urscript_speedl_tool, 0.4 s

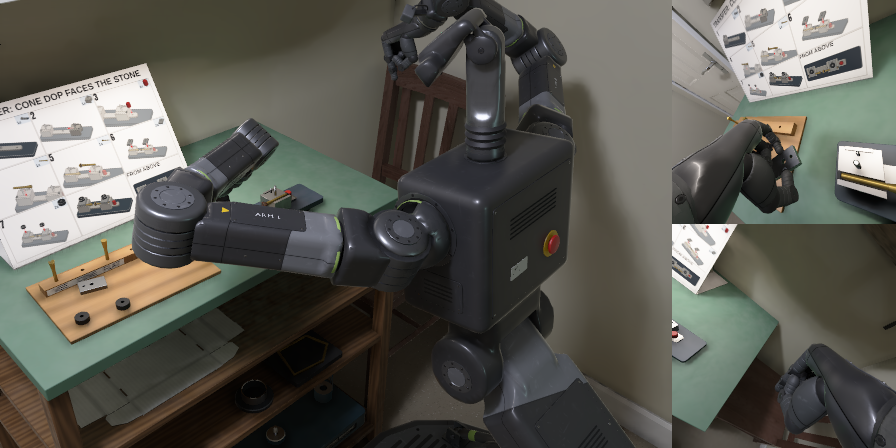R 142 555 1432, 0 100 0, -72 0 69, 0, tips 22 44 80, 18 48 125, 6 44 75, -10 40 66, -22 38 59. L -239 750 1112, 0 100 0, 100 0 -9, 15, tips 17 -26 107, 18 -66 108, 6 -45 63, -10 -43 56, -22 -42 51. Camera 810, 1 55 83, 100 -2 0

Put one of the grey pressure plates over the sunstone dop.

speedl(in_tool([-0.002, 0.000, 0.001, 0.00, 0.00, 0.00]), a=5) # right
rq_move(255) # right
set_thumb([0.000, 0.000, 0.000]) # right
set_index([0.000, 0.000, 0.000]) # right
set_middle([0.000, 0.000, 0.000]) # right
set_ring([0.000, 0.000, 0.000]) # right
set_little([0.000, 0.000, 0.000]) # right
speedl(in_tool([0.205, 0.160, -0.039, 0.00, 0.00, -1.14]), a=5) # left
rq_move(255) # left
set_thumb([0.000, 0.000, 0.000]) # left
set_index([0.000, 0.000, 0.000]) # left
set_middle([0.000, 0.000, 0.000]) # left
set_ring([0.000, 0.000, 0.000]) # left
set_little([0.000, 0.000, 0.000]) # left
